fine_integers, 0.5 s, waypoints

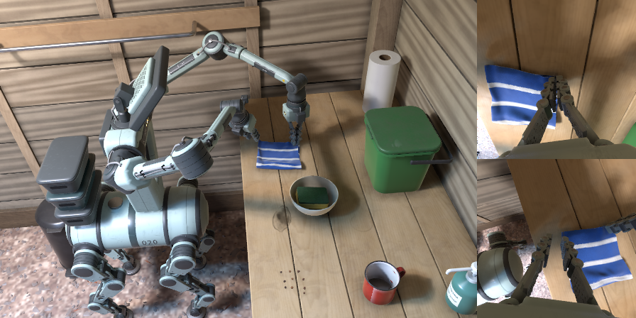R 488 44 894, 25 43 -87, 87 -50 0, 20. L 646 38 864, 0 0 -100, 97 26 0, 2. Camera 454 -1218 1935, -1 74 -67, 100 -4 -7
48843,4441,89413,-24312,-14090,-6494,1995,64613,3764,86375,-19152,-24865,-3,158

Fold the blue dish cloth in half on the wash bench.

49136,4293,89470,-24686,-13696,-6284,1996,65155,3869,86723,-19150,-24847,-16,1571
